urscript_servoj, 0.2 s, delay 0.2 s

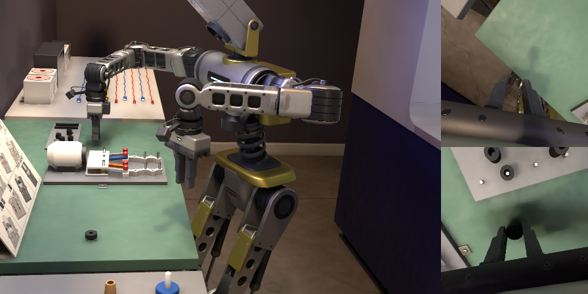R joints 72 77 -77 120 -96 88 -110, 361 -326 935, 0 0 -100, -45 -89 0, 27. L joints 121 67 -116 110 -78 89 48, 400 320 1032, 0 0 -100, 14 -99 0, 26. Torso joints 426. Base. Camera 1033 1367 1547, -54 -78 -33, -83 55 7
servoj([1.2592, 1.3356, -1.3517, 2.0868, -1.6751, 1.5301, -1.9281]) # right
rq_move(193) # right
servoj([2.1147, 1.1747, -2.0200, 1.9173, -1.3589, 1.5587, 0.8329]) # left
rq_move(195) # left
set_torso([0.426])
set_base([0.000, 0.000, 0.0000])

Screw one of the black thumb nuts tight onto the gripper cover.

servoj([1.4143, 1.2279, -1.3428, 2.0966, -1.5792, 1.6697, -2.1889]) # right
rq_move(221) # right
servoj([2.1151, 1.1740, -2.0196, 1.9159, -1.3580, 1.5596, 0.8323]) # left
set_base([0.000, 0.000, -0.0003])
